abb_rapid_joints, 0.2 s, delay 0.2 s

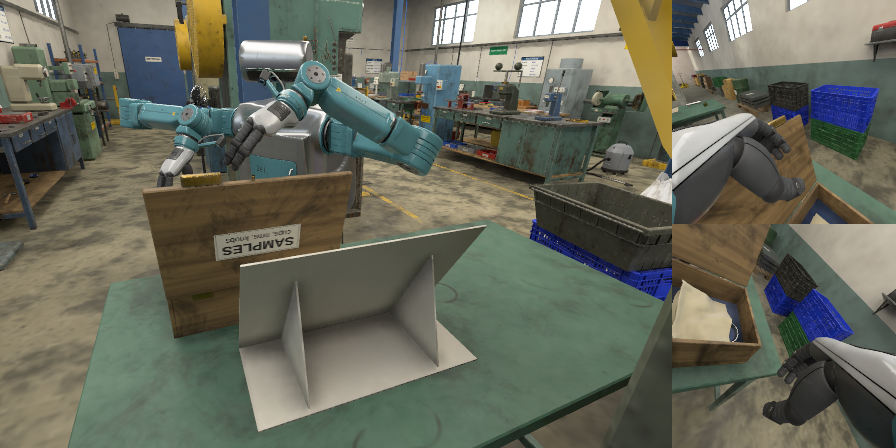R joints 107 30 -90 125 62 -89 90, 449 -59 178, 0 1 -100, 99 11 0, 41, tips 15 19 125, 21 74 125, 4 74 125. L joints 97 66 -56 119 66 -79 91, 540 266 348, 38 -48 -79, -86 -49 -12, 41, tips 16 -19 124, 21 -75 125, 4 -75 125. Torso joints 281. Base. Camera 1024 780 502, -79 -48 -38, -52 85 2
T_ROB_R: MoveAbsJ [107.1,30.0,-89.7,125.5,61.7,-88.6,89.7], vmax, fine, tool0;
T_ROB_R: g_MoveTo 40.6;
T_ROB_R: Set_thumb [15.3,18.8,124.8];
T_ROB_R: Set_index [21.4,74.5,125.1];
T_ROB_R: Set_middle [4.1,74.3,125.3];
T_ROB_L: MoveAbsJ [96.9,66.3,-56.1,119.2,65.8,-78.7,90.8], vmax, fine, tool0;
T_ROB_L: g_MoveTo 40.5;
T_ROB_L: Set_thumb [15.6,-19.1,124.1];
T_ROB_L: Set_index [21.1,-74.7,125.1];
T_ROB_L: Set_middle [4.0,-74.6,124.9];
Set_torso [281.2];
Set_base [0.0,0.0,0.0];

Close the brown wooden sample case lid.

T_ROB_R: MoveAbsJ [106.0,40.0,-89.6,129.4,61.4,-83.4,80.7], vmax, fine, tool0;
T_ROB_R: Set_thumb [15.2,18.9,124.8];
T_ROB_R: Set_middle [4.1,74.4,124.7];
T_ROB_L: MoveAbsJ [99.3,63.4,-55.1,114.7,61.7,-84.5,102.1], vmax, fine, tool0;
T_ROB_L: g_MoveTo 41.4;
T_ROB_L: Set_thumb [15.6,-18.4,124.2];
T_ROB_L: Set_index [21.0,-74.5,125.0];
T_ROB_L: Set_middle [4.4,-74.3,124.3];
Set_torso [282.3];
